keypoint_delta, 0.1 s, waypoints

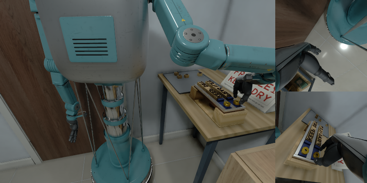R 415 350 498, 0 100 0, 10 0 100, 18, tips 15 24 124, 15 70 126, 6 44 74. L -435 726 611, -4 57 -82, 25 -79 -56, 96, tips 15 12 123, 21 -106 124, 4 -106 125. Base. Camera 1268, -1 52 85, 100 3 0

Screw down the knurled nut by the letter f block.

R499500500528500503475500500t500500500i500500500m500500500 L500500500500501500500500501t500500500 B500500500
